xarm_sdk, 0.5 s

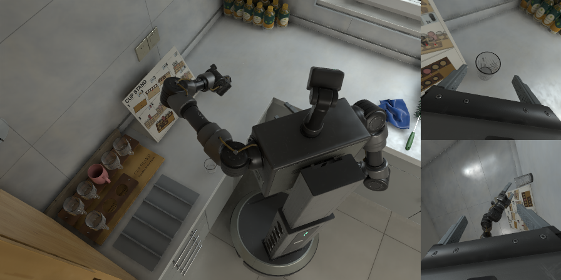R 342 -85 195, 90 39 20, 12 21 -97, 110. L 675 127 148, 75 -13 -65, -17 -99 0, 100. Base. Camera -384 450 1468, 48 -11 -87, -32 -95 -5
right.set_servo_cartesian([342.0, -84.5, 195.5, -78.5, 8.2, -65.2])
right.set_gripper_position(850)
left.set_servo_cartesian([675.3, 127.0, 147.8, 179.6, -49.3, -9.4])
left.set_gripper_position(773)
base.move(0.0, 0.0, 0.0)

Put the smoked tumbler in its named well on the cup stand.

right.set_servo_cartesian([342.3, -84.5, 195.4, -78.5, 8.3, -65.2])
left.set_servo_cartesian([728.7, 127.4, 99.8, 180.4, -49.2, -9.2])
